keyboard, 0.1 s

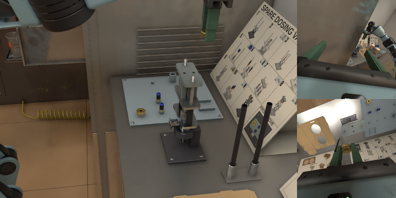R 128 305 694, -1 100 2, -9 -2 100, 25. L -339 100 1236, 90 14 -40, -40 -7 -92, 110. Base. Camera 646, 1 56 83, 100 -2 0

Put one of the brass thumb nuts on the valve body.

R> f21 s1 q2 x25
